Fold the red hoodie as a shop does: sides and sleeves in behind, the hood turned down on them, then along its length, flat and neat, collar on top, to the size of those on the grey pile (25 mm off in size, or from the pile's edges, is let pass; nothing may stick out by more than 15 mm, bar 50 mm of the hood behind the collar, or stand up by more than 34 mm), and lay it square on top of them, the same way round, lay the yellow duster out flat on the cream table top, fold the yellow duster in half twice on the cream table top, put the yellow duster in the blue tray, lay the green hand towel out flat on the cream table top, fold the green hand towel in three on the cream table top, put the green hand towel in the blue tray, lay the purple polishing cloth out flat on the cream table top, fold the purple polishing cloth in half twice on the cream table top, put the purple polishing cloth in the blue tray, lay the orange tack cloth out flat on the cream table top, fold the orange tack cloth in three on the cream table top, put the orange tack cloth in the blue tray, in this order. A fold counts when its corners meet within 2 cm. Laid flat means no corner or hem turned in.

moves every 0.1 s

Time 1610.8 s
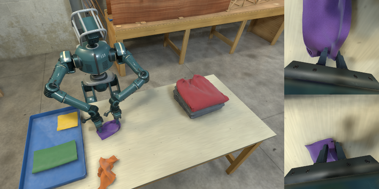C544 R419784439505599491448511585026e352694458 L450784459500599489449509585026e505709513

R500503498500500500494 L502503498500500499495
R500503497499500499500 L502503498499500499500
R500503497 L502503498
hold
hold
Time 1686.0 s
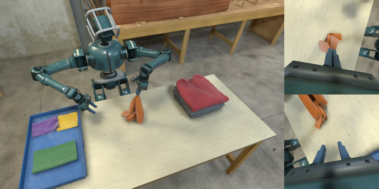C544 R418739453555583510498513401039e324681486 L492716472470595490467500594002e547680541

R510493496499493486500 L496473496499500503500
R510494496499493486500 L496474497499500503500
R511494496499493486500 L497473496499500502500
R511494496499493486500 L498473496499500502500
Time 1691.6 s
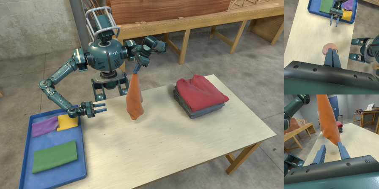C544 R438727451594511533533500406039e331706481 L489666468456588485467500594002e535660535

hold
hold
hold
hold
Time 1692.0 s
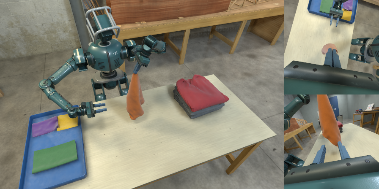C544 R438727451594511533533500406039e331706481 L489666468456588485467500594002e535660535

hold
hold
hold
hold
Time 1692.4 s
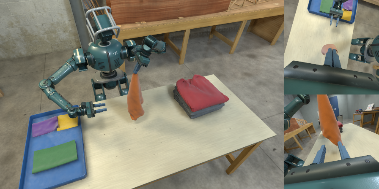C544 R438727451594511533533500406039e331706481 L489666468456588485467500594002e535660535

hold
hold
hold
hold
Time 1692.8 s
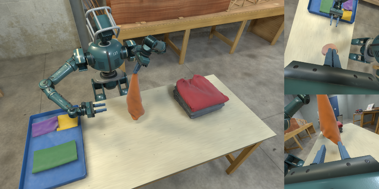C544 R438727451594511533533500406039e331706481 L489666468456588485467500594002e535660535

hold
hold
hold
hold
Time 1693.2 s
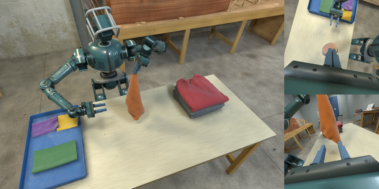C544 R438727451594511533533500406039e331706481 L489666468456588485467500594002e535660535

hold
hold
hold
hold
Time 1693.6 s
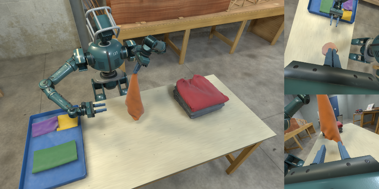C544 R438727451594511533533500406039e331706481 L489666468456588485467500594002e535660535

hold
hold
hold
hold
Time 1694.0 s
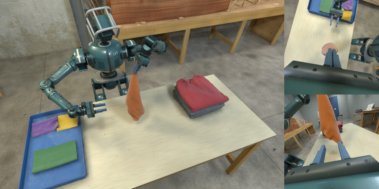C544 R438727451594511533533500406039e331706481 L489666468456588485467500594002e535660535

hold
hold
hold
hold
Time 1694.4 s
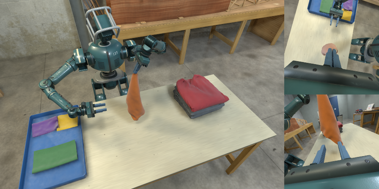C544 R438727451594511533533500406039e331706481 L489666468456588485467500594002e535660535

hold
hold
hold
hold
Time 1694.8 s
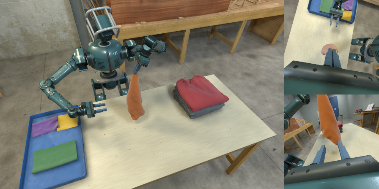C544 R438727451594511533533500406039e331706481 L489666468456588485467500594002e535660535

hold
hold
hold
hold
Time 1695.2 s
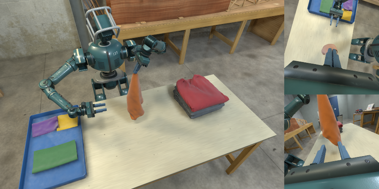C544 R438727451594511533533500406039e331706481 L489666468456588485467500594002e535660535

hold
hold
hold
hold
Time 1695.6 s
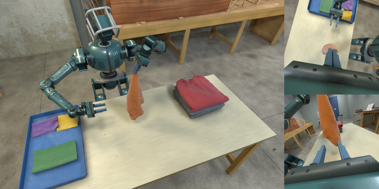C544 R438727451594511533533500406039e331706481 L489666468456588485467500594002e535660535

hold
hold
hold
hold
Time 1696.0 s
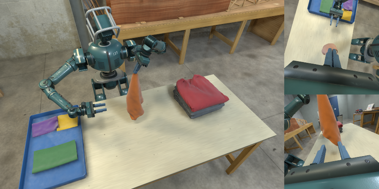C544 R438727451594511533533500406039e331706481 L489666468456588485467500594002e535660535

hold
hold
hold
hold
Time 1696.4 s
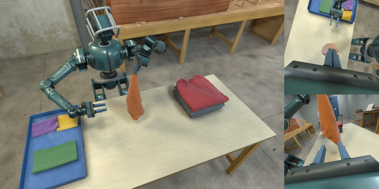C544 R438727451594511533533500406039e331706481 L489666468456588485467500594002e535660535

hold
hold
hold
hold
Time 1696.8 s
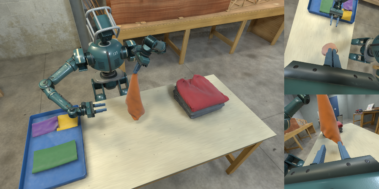C544 R438727451594511533533500406039e331706481 L489666468456588485467500594002e535660535

hold
hold
hold
hold
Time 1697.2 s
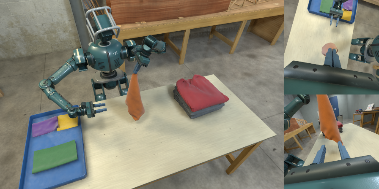C544 R438727451594511533533500406039e331706481 L489666468456588485467500594002e535660535

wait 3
L500500500501498500500
L500500500502495501500
L500500500504491502500
L500500500506488502500
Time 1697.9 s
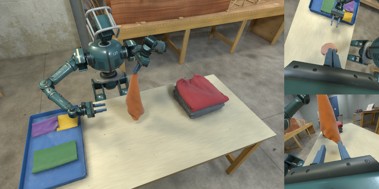C544 R438727451594511533533500406039e331706481 L490666468455588485460496592002e535660536

L500500500509484502500
L500500500511479503500
L500500500512476504500
L500500500513473504500
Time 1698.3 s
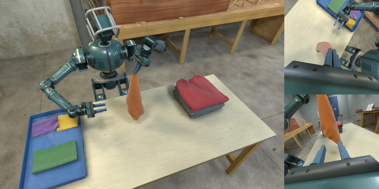C544 R438727451594511533533500406039e331706481 L490666468456588485435480573002e535658536

L500500500515471505500
L500500500516469505500e499493505
L500500500517466505500
L500500500517465506500
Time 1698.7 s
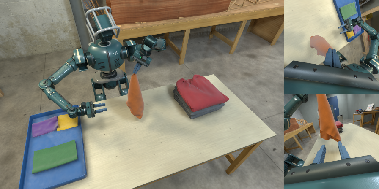C544 R438728451594511533533500406039e331706481 L490666468456589485414463535002e535656538

L500500500517466506500
L501500500518465506500
L500500500517466505500
L500500500517467505500
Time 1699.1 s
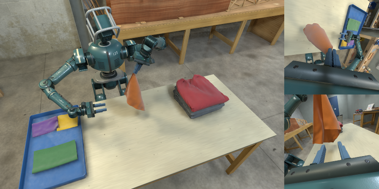C544 R438727451594511533533500406039e331706481 L490666468456588485417453470002e535653540

L499500500516470505500e497492505
L499500500514472505500
L500500500512475504500
L501500500511478503500
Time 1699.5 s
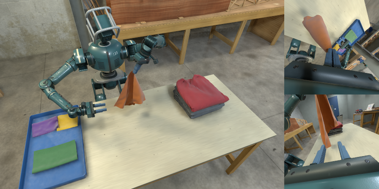C544 R438727451594511533533500406039e331706481 L490666469455588485443459429002e534651542

L500499500510482503500
L500500500508486502500
L500500500505490502500
L500500500503494501500
